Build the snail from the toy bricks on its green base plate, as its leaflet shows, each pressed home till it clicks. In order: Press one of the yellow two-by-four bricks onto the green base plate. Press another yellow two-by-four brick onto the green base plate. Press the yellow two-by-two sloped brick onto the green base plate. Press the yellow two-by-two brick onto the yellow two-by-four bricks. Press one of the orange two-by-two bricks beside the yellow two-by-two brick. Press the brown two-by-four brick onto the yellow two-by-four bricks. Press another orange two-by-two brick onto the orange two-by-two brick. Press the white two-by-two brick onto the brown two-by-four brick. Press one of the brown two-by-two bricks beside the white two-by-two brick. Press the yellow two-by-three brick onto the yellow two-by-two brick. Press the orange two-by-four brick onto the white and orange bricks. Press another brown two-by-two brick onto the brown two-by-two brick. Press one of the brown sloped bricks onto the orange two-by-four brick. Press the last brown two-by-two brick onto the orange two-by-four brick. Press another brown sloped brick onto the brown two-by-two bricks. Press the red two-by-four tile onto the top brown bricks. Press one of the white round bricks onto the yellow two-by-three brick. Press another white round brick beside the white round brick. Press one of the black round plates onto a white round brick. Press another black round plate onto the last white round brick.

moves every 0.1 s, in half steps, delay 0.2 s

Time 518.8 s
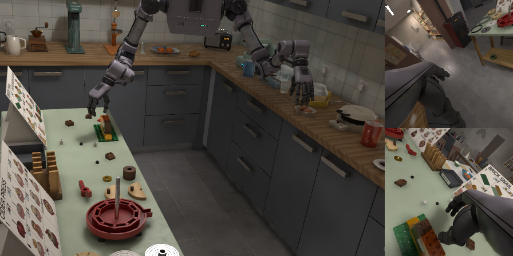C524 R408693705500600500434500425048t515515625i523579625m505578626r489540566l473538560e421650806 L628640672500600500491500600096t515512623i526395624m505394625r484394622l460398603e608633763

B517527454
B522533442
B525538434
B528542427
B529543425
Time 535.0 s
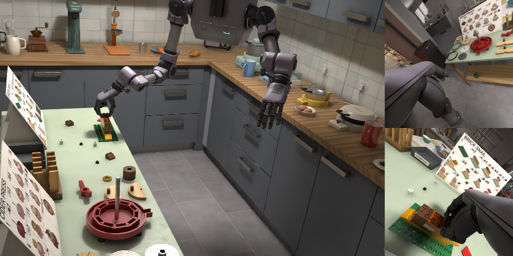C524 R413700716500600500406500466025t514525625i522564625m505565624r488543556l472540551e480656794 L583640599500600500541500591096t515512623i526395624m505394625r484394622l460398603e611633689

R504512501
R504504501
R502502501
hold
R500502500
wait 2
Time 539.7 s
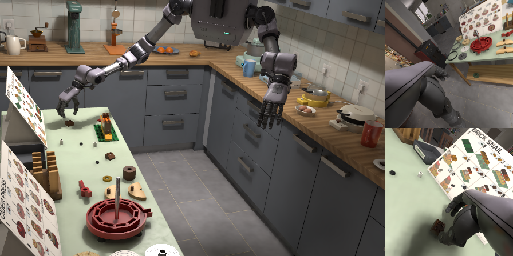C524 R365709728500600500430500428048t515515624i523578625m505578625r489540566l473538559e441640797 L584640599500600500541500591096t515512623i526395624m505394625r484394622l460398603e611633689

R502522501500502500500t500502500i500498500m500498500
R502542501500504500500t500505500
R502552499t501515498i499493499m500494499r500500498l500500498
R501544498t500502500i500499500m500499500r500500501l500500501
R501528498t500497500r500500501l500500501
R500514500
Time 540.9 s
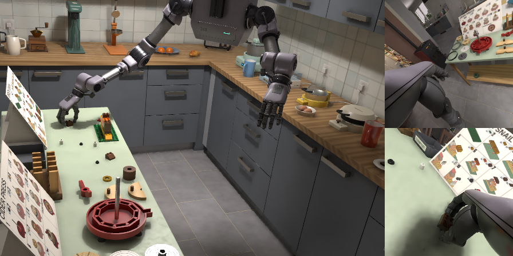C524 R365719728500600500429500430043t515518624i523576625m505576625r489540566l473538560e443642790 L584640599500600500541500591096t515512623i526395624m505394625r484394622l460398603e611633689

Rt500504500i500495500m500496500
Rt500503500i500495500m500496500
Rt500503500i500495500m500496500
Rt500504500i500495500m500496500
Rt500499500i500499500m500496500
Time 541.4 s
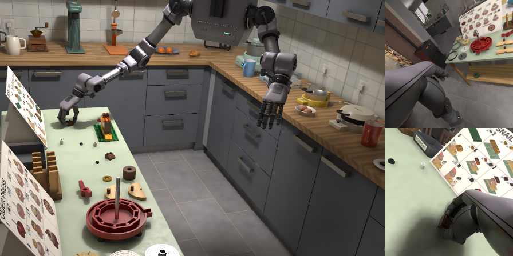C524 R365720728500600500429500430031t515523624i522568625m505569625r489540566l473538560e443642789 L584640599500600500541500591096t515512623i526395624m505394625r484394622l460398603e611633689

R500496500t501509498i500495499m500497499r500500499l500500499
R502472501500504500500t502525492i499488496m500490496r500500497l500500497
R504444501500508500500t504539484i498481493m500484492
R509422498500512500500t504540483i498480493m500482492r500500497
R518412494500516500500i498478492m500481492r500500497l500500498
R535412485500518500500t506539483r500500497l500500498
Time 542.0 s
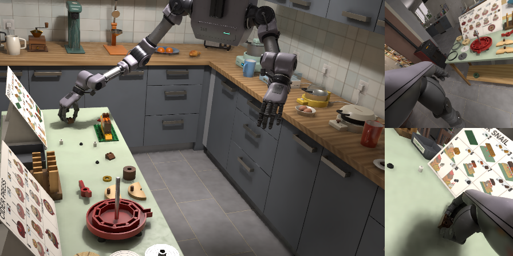C524 R366714728500600500427500432026t514526624i522566625m505567625r489540564l473538557e443642794 L584640599500600500541500591096t515512623i526395624m505394625r484394622l460398603e611633689

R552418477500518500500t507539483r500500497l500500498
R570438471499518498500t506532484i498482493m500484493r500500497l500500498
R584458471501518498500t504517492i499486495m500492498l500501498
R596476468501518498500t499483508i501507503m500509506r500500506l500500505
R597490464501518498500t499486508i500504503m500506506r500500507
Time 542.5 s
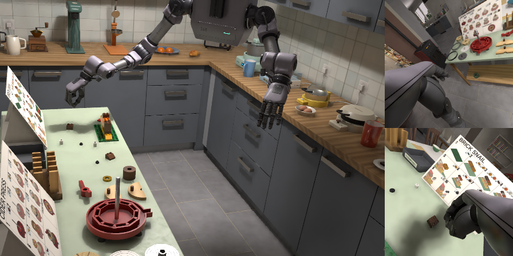C524 R376693724499600500417499444000t516549616i521555622m505552619r489540560l473538555e446642804 L584640599500600500541500591096t515512623i526395624m505394625r484394622l460398603e611633689

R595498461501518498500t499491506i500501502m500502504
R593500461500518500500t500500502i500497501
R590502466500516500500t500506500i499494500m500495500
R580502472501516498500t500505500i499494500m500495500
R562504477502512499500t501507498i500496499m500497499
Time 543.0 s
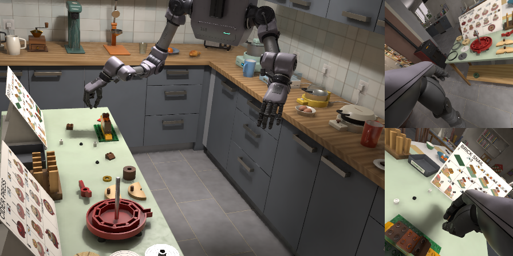C524 R401689715500600499409500458003t515538624i521557626m505555625r489540566l473538560e466653794 L584640599500600500541500591096t515512623i526395624m505394625r484394622l460398603e611633689

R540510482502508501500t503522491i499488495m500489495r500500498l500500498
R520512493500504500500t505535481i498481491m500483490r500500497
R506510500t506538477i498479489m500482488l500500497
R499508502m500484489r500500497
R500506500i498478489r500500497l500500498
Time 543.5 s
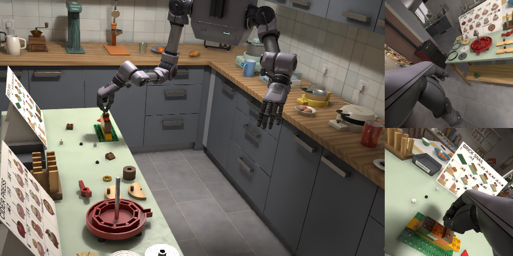C524 R415691709500600500405500468000t515546623i521553625m505549624r489540564l473538558e482656785 L584640599500600500541500591096t515512623i526395624m505394625r484394622l460398603e611633689

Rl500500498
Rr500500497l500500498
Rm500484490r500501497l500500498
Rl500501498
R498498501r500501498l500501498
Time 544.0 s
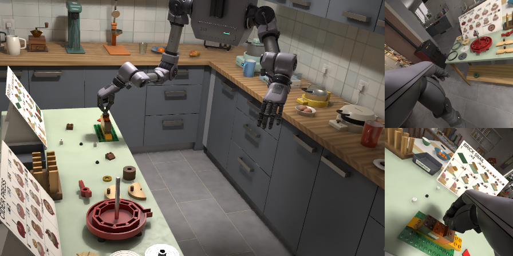C524 R415692709500600500405500468000t514548622i521553626m505548624r489540560l473538555e482656786 L584640599500600500541500591096t515512623i526395624m505394625r484394622l460398603e611633689

R484492514500502500500t506533479r500501498l500501498
R466486528500506500500m500485490l500501498
R444488547500510500500t506533480r500501499
R433494559500512500500l500501499
R428500568500514500500r500501500
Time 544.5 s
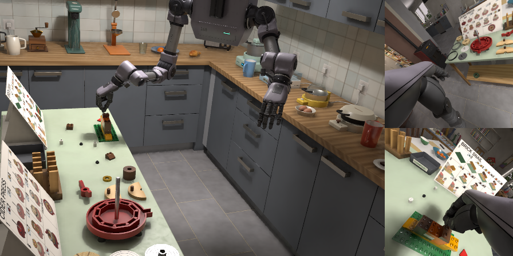C524 R412691712500600500405500469000t514548622i521553626m505548624r488542556l473539552e478656788 L584640599500600500541500591096t515512623i526395624m505394625r484394622l460398603e611633689

R426500569500514500500t506531482i498479490m500486491
R425500565500512500500t506530482
R425498563500512500500i498480490
R423498564500514500500t505529483i498480491m500486492
R425500565502514501500
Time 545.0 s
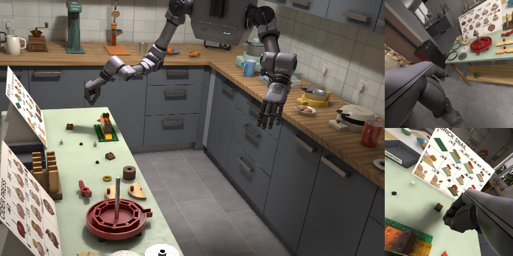C524 R393690729500600500402500480000t515548623i521554626m505548624r488543556l472540551e460649804 L584640599500600500541500591096t515512623i526395624m505394625r484394622l460398603e611633689

R427506565500512500500
R432514563500512500500t505526486i499482492m500488493r500500501l500500501
R443532551500512500500t504524487m500489493r500499501
R455548538499510502500i499483492
R476552520499508502500t504525487r500499501
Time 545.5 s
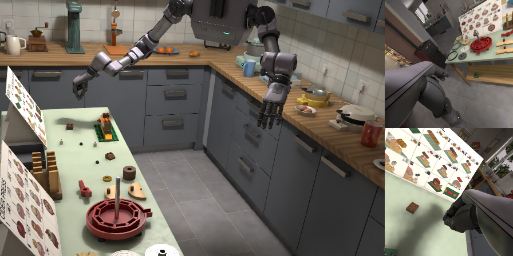C524 R374692746501600500400501492000t515548623i521554626m505548624r488543556l472540551e444637817 L584640600500600500541500591096t515512623i526395624m505394625r484394622l460398603e611633689

R489546510502506501500t505527485i498481491m500488492
R498526501502504501500t505529484m500487492
R498508499
Rr500501500
Rt505528485
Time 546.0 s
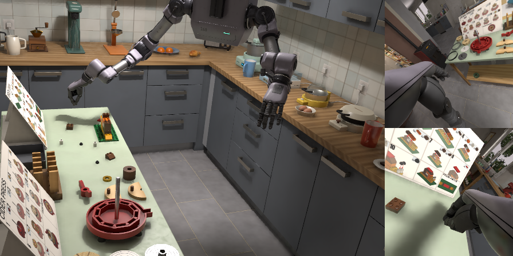C524 R367702751501600500400501499000t515548623i521553626m505548624r488542558l472540552e445639814 L584640599500600500541500591096t515512623i526395624m505394625r484394622l460398603e611633689

Rt505527485m500488492
Ri498482492
Rt505526486m500488493
B499500507
Rt504526486 B498502522
Rt504525487i499482492m500489493 B496505540
Rr500499500 B494507554
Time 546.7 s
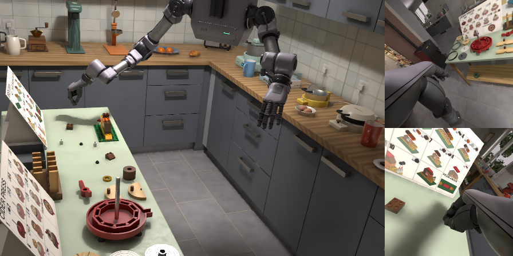C524 R367702750500600500400500498000t515548623i521554626m505548624r488543558l472540552e445640813 L584640600500600500540500592096t515512623i526395624m505394625r484394622l460398603e612633689

B493508562
B493508561
B494507554
B496505540
B498502521
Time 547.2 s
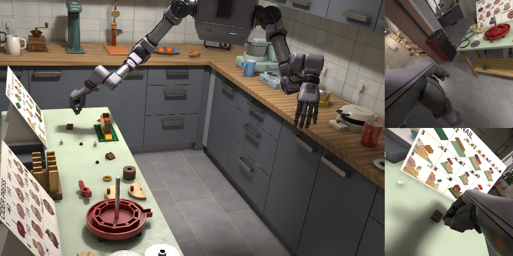C524 R380702719500600501402500480000t515548623i521554626m505548624r488542558l472540552e444640795 L621640611500600500523500597096t515512623i526395624m505394625r484394622l460398603e632633704

hold
hold
R500500500
hold
hold
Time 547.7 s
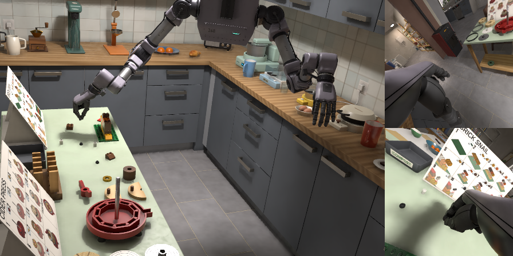C524 R386702707500600501404500472000t515548623i521554626m505548624r488542558l472540552e445640787 L635640618500600500515500599096t515512623i526395624m505394625r484394622l460398603e638633711

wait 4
R483500509500502500500t504521489i499485494m500492495r500500501l500499501
R467500518500506500500t502503497i500500498m500505499r500499503l500499503
R450498526500508500500t500478502i502517500m500521502r500498506l500499505
R443498530500508500500t500468501i502521500m500526501r500498507l500499505
R440502532500508500500t499470502i502519500l500499504
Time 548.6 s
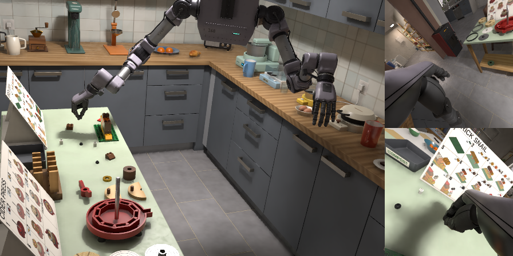C524 R383702709500600501403500474000t515547623i521554626m505549624r488541559l473539553e443638788 L635640618500600500515500599096t515512623i526395624m505394625r484394622l460398603e638633711

R443508527500508500500i501512500m500513500r500500503l500499503
R455514522500508500500t500494500m500506500
R468518516499506502500
R482524508499504502500
R494526503
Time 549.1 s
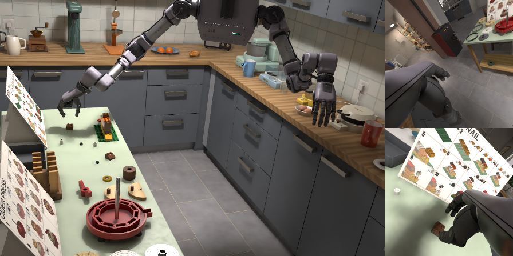C524 R369704716501600501402501481046t515516624i523578626m505577625r489540566l473538559e438634787 L635640618500600500515500599096t515512623i526395624m505394625r484394622l460398603e638633711

R497516501
R499508502
hold
hold
hold
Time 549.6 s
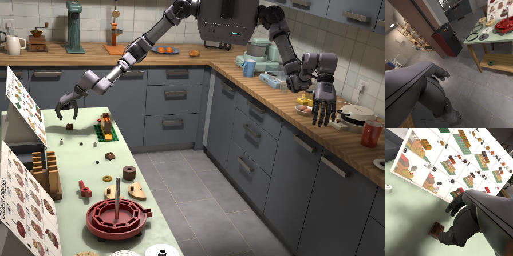C524 R366708717500600500401500483048t515515624i523578626m505578625r489540566l473538559e440636784 L635640618500600500515500599096t515512623i526395624m505394625r484394622l460398603e638633711

R504510500500502500500
R510522499
R512528500500502500500
R512528500500502500500
R506534501
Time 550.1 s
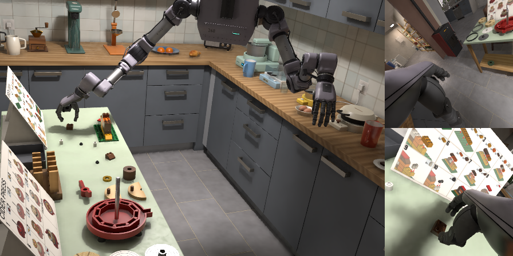C524 R368712717500600500401500484048t515515624i523578626m505578625r489540566l473538559e441637783 L635640618500600500515500599096t515512623i526395624m505394625r484394622l460398603e638633711

R500538500500502500500
R498528499
R500514500
hold
hold
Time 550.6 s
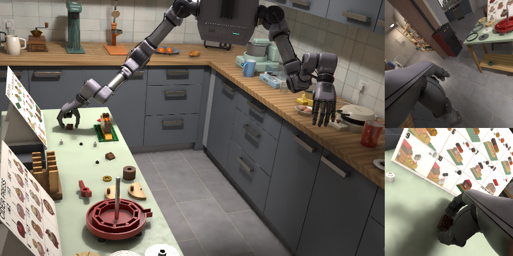C524 R369719717500600500401500485048t515515624i523578626m505578625r489540566l473538559e445640777 L635640618500600500515500599096t515512623i526395624m505394625r484394622l460398603e638633711

hold
Rt500504500i500496500m500497500
R501502498t500506500i499494499m500495500
hold
Rt500505500i499494500m500495500
Rt500504500m500495500
Rt500504500i500496500m500495500
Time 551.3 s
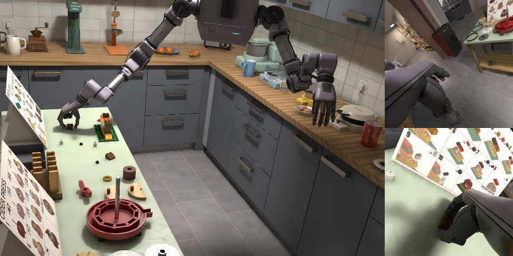C524 R369720717500600500401500485039t515520624i523573625m505574625r489540566l473538559e445640776 L635640618500600500515500599096t515512623i526395624m505394625r484394622l460398603e638633711

Rt500504500i499494500m500495500
Rt500504500i499494500m500495500
R500494500t500501500i500499500m500499500
R500470500500498500500t501517496i500494498m500494498r500500499l500500499
R503440502500496500500t503532488i499487495m500487494r500500497l500500497
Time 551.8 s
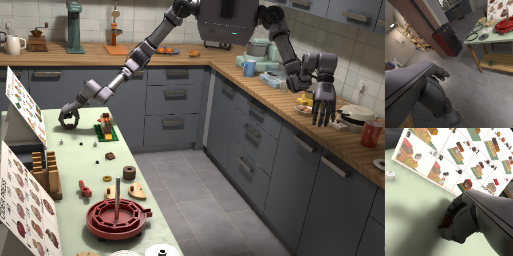C524 R369720717500600500401500485029t515523625i522567626m505568625r489540566l473538559e445640776 L635640618500600500515500599096t515512623i526395624m505394625r484394622l460398603e638633711

R512414500500494500500t505542481i498480492m500481491
R525402496500492500500t505539482r500500497
R545404489500492500500t505539482i498478492m500479490r500500497l500500498
R565418487501492498500l500500498
R585440485501492498500r500500497l500500498
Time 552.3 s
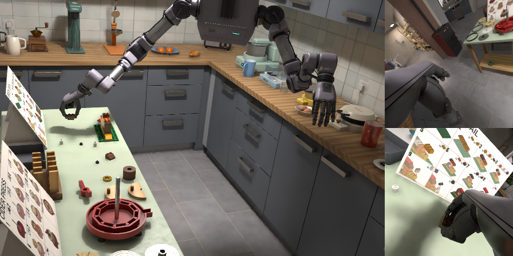C524 R371704717499600500402499482025t515527624i522567625m505567625r489540563l473538557e438634789 L635640618500600500515500599096t515512623i526395624m505394625r484394622l460398603e638633711

R600460484501490498500m500479491r500501497l500500498
R608484482501490498500
R605498483501492498500r500501498l500501498
R604502484499492497500
R596502486499492497500t506539482r500501498l500501498
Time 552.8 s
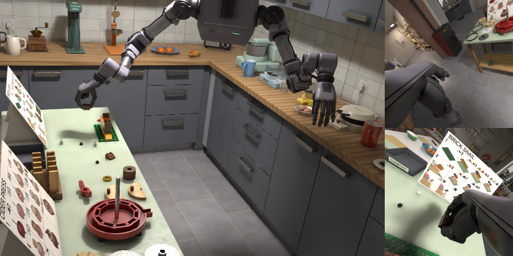C524 R393690713499600500403499474025t514527624i522567625m505567625r488541558l473538554e438631799 L635640618500600500515500599096t515512623i526395624m505394625r484394622l460398603e638633711

R573504489501494498500
R550508490
R525510494500498500500r500501499l500501499
R506510497
hold
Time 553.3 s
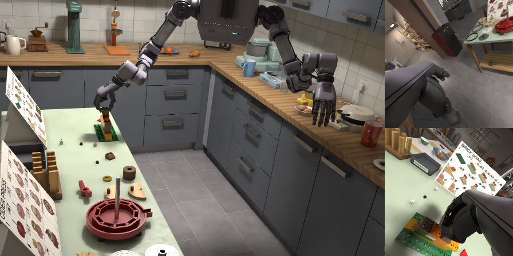C524 R415690709500600500405500469025t515527624i522567625m505567625r488542556l473539551e455644798 L635640618500600500515500599096t515512623i526395624m505394625r484394622l460398603e638633711

R499504497
hold
hold
hold
R503502502500498500500
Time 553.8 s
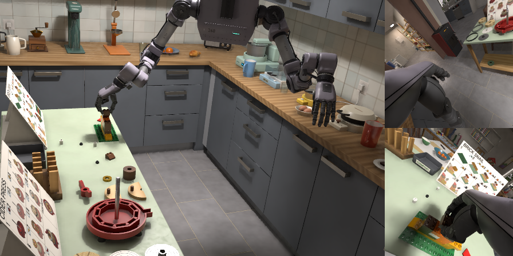C524 R416692709500600500405500468025t515527624i522567625m505567625r488543556l472540551e457645798 L635640618500600500515500599096t515512623i526395624m505394625r484394622l460398603e638633711

R505504503500496500500
R503512502500496500500
R500520500
R499524502
R501520503
R501514503
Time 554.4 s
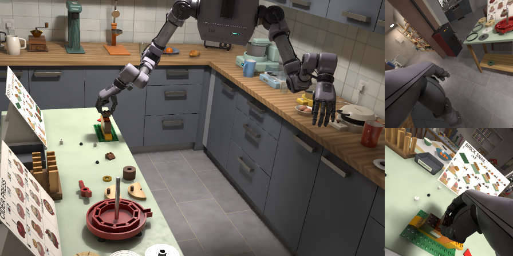C524 R416694709500600500406500466025t515527624i522567625m505567625r488543556l472540551e458645798 L635640618500600500515500599096t515512623i526395624m505394625r484394622l460398603e638633711

R500510500
R500508500
R501504498
hold
hold
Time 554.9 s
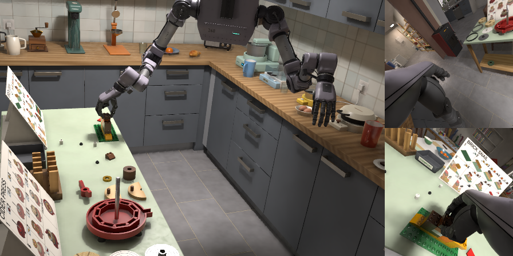C524 R416698709500600500406500466025t515527624i522567625m505567625r488543556l472540551e460646798 L635640618500600500515500599096t515512623i526395624m505394625r484394622l460398603e638633711

hold
R500498500
R500494500
hold
R498498499
R497504501
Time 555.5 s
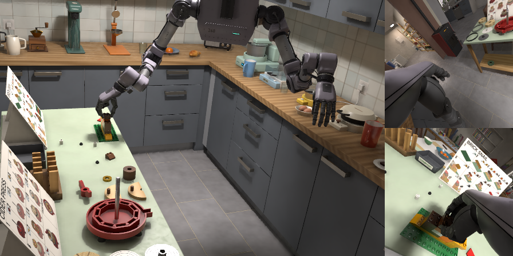C524 R416697709500600500406500466025t515527624i522567625m505567625r488543556l472540551e459646798 L635640618500600500515500599096t515512623i526395624m505394625r484394622l460398603e638633711

R497506501
hold
R500502500
hold
hold
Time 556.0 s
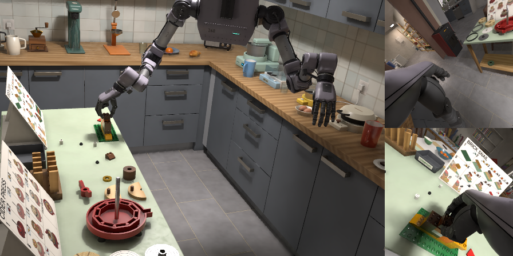C524 R416698709500600500406500466025t515527624i522567625m505567625r488543556l472540551e459646798 L635640618500600500515500599096t515512623i526395624m505394625r484394622l460398603e638633711

R500498500
R502494501
hold
hold
R500504500
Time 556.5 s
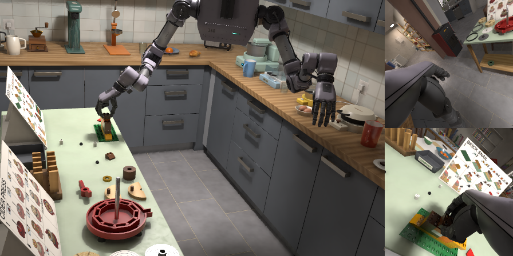C524 R416697710500600500406500466025t515527624i522567625m505567625r488543556l472540551e459646798 L635640618500600500515500599096t515512623i526395624m505394625r484394622l460398603e638633711

R500506500
R503506499
hold
hold
hold
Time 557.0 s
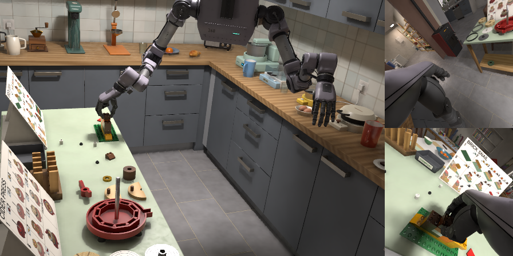C524 R416698709500600500406500466025t515527624i522567625m505567625r488543556l472540551e460646798 L635640618500600500515500599096t515512623i526395624m505394625r484394622l460398603e638633711

R499510502
R499516502
R501520503
R501524503
hold
R502524504
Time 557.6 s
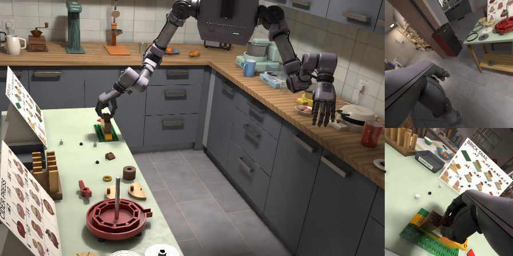C524 R416699709499600500406499466025t514526624i522566625m505566625r488543556l472540551e460647798 L635640618500600500515500599096t515512623i526395624m505394625r484394622l460398603e638632711

hold
R502522504
R502514504
R504508505
R504506505
R502506504
hold
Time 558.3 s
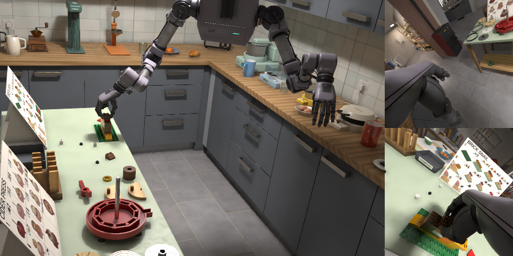C524 R416698709500600500406500466025t514526624i522566625m505566624r488543556l472540551e460647798 L635640618500600500515500599096t515512623i526395624m505394625r484394622l460398603e638633711

hold
R503500502
R503496502
R502492501
R497490501
R497492501
hold
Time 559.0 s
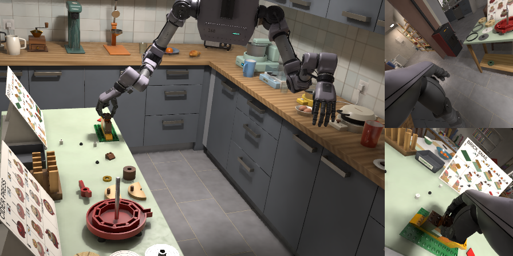C524 R416698710500600500406500466025t514526624i522566625m505566625r488543556l472540551e459646798 L635640618500600500515500599096t515512623i526395624m505394625r484394622l460398603e638633711

R500498500
hold
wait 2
R498506499
R496512500
R497514501
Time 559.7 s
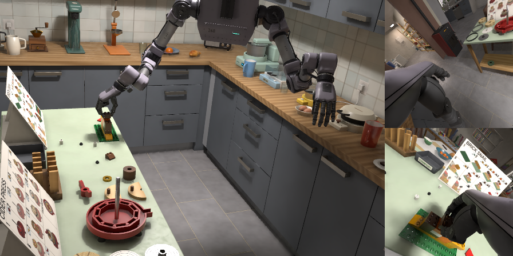C524 R416696710500600500406500466025t514526624i522566625m505566625r488543556l472540551e459646799 L635640618500600500515500599096t515512623i526395624m505394625r484394622l460398603e638633711

R500510500
R500506500
R500508500
hold
hold
hold
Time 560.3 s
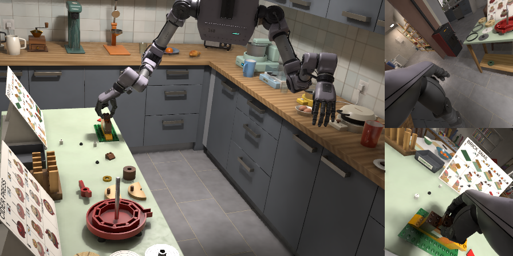C524 R415698709500600500406500466025t514526624i522566625m505566625r488543556l472540551e459646798 L635640618500600500515500599096t515512623i526395624m505394625r484394622l460398603e638633711

R502502501
R502498501
hold
R502500501
R502504501
R501506498
R500506500
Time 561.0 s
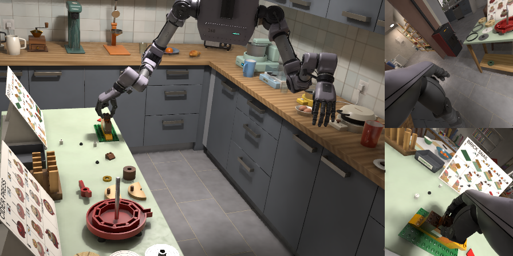C524 R416698710500600500406500466025t514526624i522566625m505566625r488543556l472540551e459646798 L635640618500600500515500599096t515512623i526395624m505394625r484394622l460398603e638633711

hold
hold
R500512500t505541482l500501500
R502520501
R502522501
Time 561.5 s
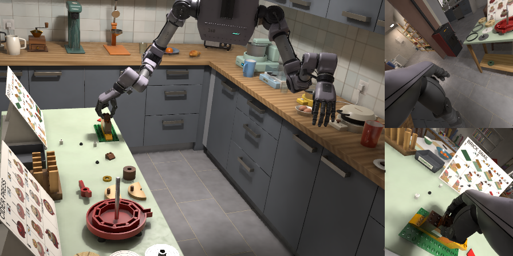C524 R416699710500600500406500466025t514526624i522566625m505566625r488543556l472540551e459646798 L635640618500600500515500599096t515512623i526395624m505394625r484394622l460398603e638633711

R503522499
hold
R502522501
hold
R503520502
R503514502
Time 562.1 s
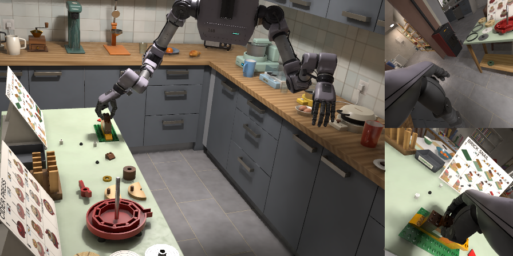C524 R416700709499600500406499466025t513525624i522565624m505565624r488543556l472541551e461647798 L635640618500600500515500599096t515512623i526395624m505394625r484394622l460398603e638633711

R503506502
R503506502
R503506502
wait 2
R502504501t503522493i499490497m500490496
Rt500499500i500499500m500499500
Ri500501500m500501500
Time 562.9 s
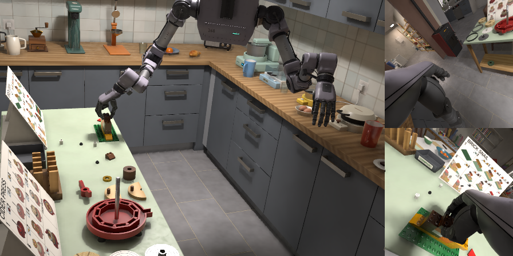C524 R416699709499600500406499466025t514525624i522565625m505566624r488543556l472541551e460647798 L635640618500600500515500599096t515512623i526395624m505394625r484394622l460398603e638633711

hold
Rt500501500i500501500m500501500
R502502501t500500499i500501500m500501500
Rt500496500i500505500m500504500r500500501
Rt501492500i501510500m500509500r500498505l500498504
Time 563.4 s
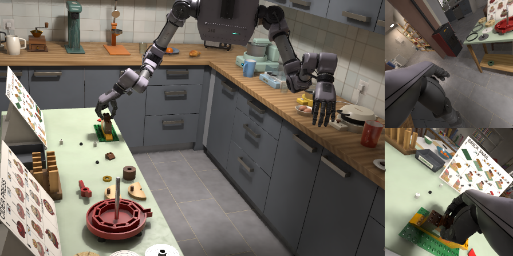C524 R416700709500600500406500466030t514523624i522568625m505568625r488543556l472541551e460647798 L635640618500600500515500599096t515512623i526395624m505394625r484394622l460398603e638633711

Rt501491500i501512500m500512500r500499505l500499504
R500496500500498500500t501495500i501507500m500507500r500499505l500499504
R501476494500496500500i500502500r500499505l500499505
R505456484500494500500r500499505
R512460451500488500500l500499504
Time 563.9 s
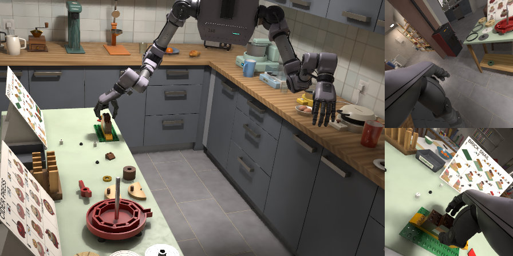C524 R416699710500600500406500465050t515515624i523579625m505579625r488541561l473539555e460647798 L635640618500600500515500599096t515512623i526395624m505394625r484394622l460398603e638633711

R520478422500480500500r500500502l500499502
R529494403500476500500
R530500402500476500500
R530502402500476500500
R527500402500476500500
